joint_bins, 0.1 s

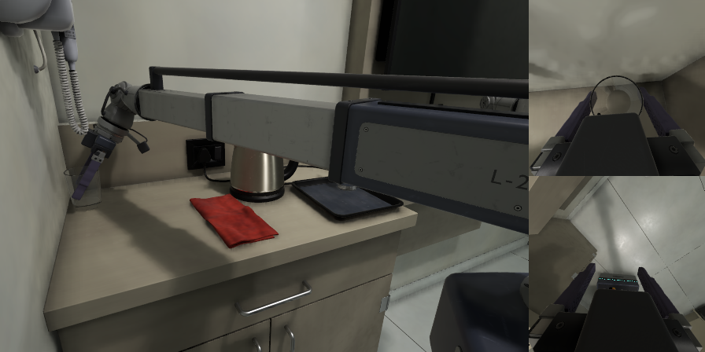R joints -18 161 209 0 -90 18, 784 65 14, 0 0 -100, 0 -100 0, 80. L joints 67 207 208 -31 -78 72, 280 1012 51, -38 38 -84, 71 71 0, 80. Torso joints 683. Camera -216 395 328, 90 29 -34, 32 -95 3

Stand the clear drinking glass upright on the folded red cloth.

128 128 128 128 128 128 255 128 128 128 128 128 128 233 128
